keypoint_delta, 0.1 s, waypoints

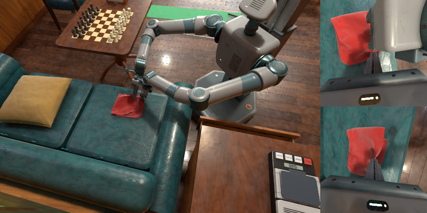R -242 1115 725, -28 88 -39, 21 46 87, 2. L -183 1102 704, -32 94 7, 23 1 97, 2. Camera 1604, -4 87 49, 100 5 0

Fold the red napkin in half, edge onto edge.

R498500500503504504501499496 L483518496513504493515504502
